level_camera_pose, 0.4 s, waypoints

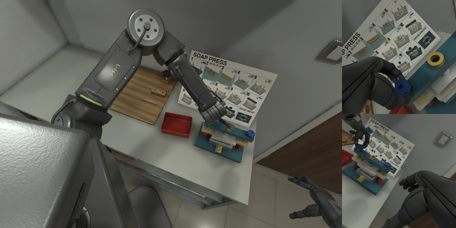R 376 503 50, -21 96 19, 31 -12 94, 81, tips 13 -10 103, 18 89 104, 3 90 105, -11 90 102, -24 88 86. L 201 579 359, -1 100 0, -48 -1 -88, 26, tips 13 -20 104, 21 -58 105, 5 -59 105, -8 -35 48, -18 -34 43. Base. Camera 753, 3 83 55, 100 -4 0
R594626263479596519531488594081t500500500i500500500m500500500r500500500l500500500 L550645340499600500452499412026t500500500i500500500m500500500r500500500l500500500 B500500500

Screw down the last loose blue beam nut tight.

L550644340500600500400500500011t501479494i498510497m500510496
